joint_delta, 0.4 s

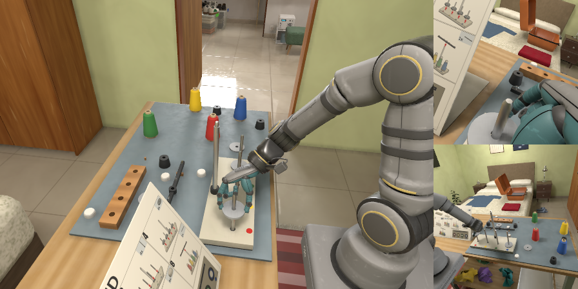R joints 51 9 4 136 67 49 -90, 357 -106 116, 1 48 -88, 100 -1 1, 35, tips 14 5 104, 12 68 105, 5 38 53. Torso joints 530. Base. Camera 351 381 662, 9 -80 -59, -99 -12 3

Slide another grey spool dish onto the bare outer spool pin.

R509640510493609448329485t500510500i501490499m500500501 B500500500
